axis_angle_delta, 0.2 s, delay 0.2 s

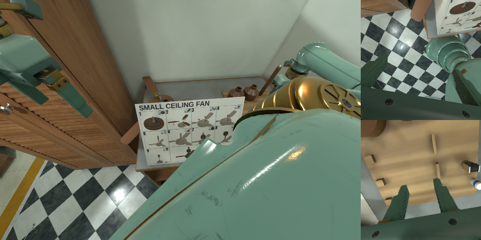R 76 -711 960, 1 0 -100, -66 -75 0, 43. L 404 -4 1209, 0 0 -100, -89 -46 0, 110. Base. Head -46 54. Camera 108 -53 1391, 40 -42 -81, -72 -70 0

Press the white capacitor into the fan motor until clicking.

right position: -9.7 -3.6 -0.4; rotation: 0.01 0.09 -1.00 4.1
left position: 0.0 0.0 -0.1
